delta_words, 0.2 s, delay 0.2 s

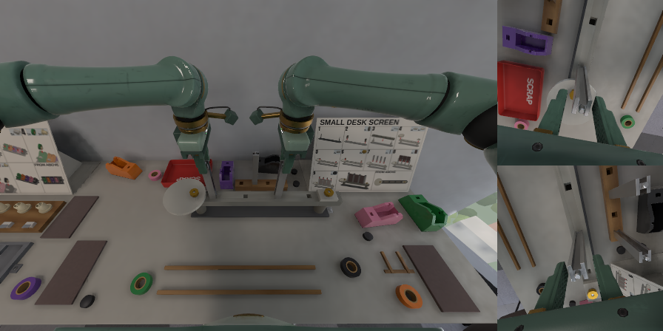R 101 329 314, 0 100 0, -1 0 100, 35. L -122 329 313, -1 100 0, 1 0 -100, 35. Base. Head 0 47. Camera 592, 0 73 68, 100 0 0

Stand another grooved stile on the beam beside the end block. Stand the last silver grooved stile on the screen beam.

R right 20 up 27 away 56 tipaway 0 open 6 L right 53 up 32 away 39 tipaway 0 B500500500
